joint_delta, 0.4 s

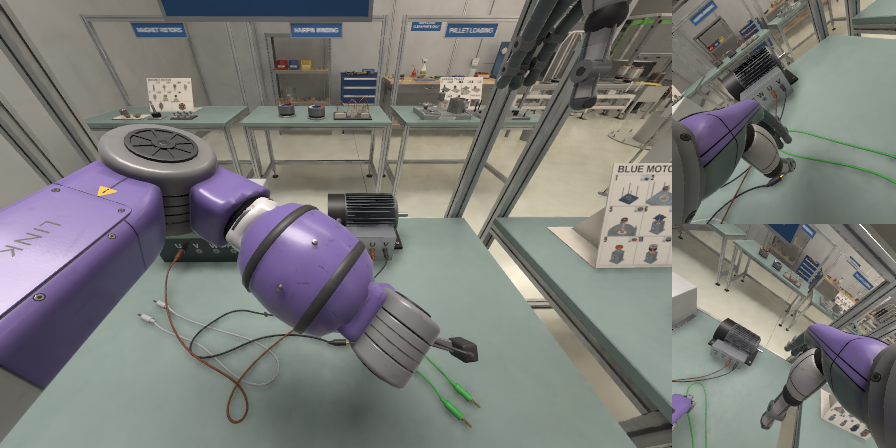R joints 13 139 40 106 119 -68 44, 442 -198 487, 0 0 -100, 100 0 0, 96, tips 15 -12 123, 21 106 124, 4 106 125, -13 107 122. L joints 116 6 -113 124 47 -87 127, 368 -71 100, 1 -4 -100, -100 0 -1, 23, tips 15 -28 124, 24 -66 125, 6 -65 125, -10 -41 66. Torso joints 471. Base. Camera 153 5 521, 78 4 -63, 5 -100 0

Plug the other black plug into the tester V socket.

R501499500501500500500500 L500499500500500499500501t500500500i501500501m500500500r500500500 B499553517
